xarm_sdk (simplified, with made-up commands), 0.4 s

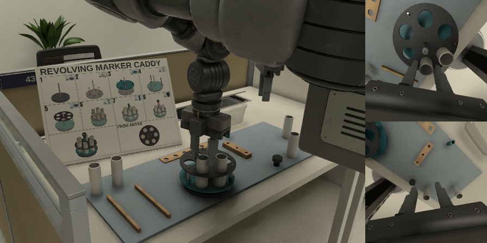R 450 -270 955, -1 0 -100, 70 -71 -1, 40. L 423 27 864, 0 0 -100, -98 -17 0, 37. Base. Camera -41 581 1268, 64 -66 -39, -71 -70 3
right.set_servo_cartesian([450.3, -270.0, 955.3, -179.7, 0.2, 44.8])
right.set_gripper_position(313)
left.set_servo_cartesian([423.5, 26.6, 864.5, -179.8, 0.0, -80.0])
left.set_gripper_position(287)
base.move(0.0, 0.0, 0.0)

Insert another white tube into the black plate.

right.set_servo_cartesian([450.1, -269.9, 955.4, -179.7, 0.2, 44.8])
left.set_servo_cartesian([446.3, 43.5, 932.1, -179.8, 0.0, -80.0])
left.set_gripper_position(318)
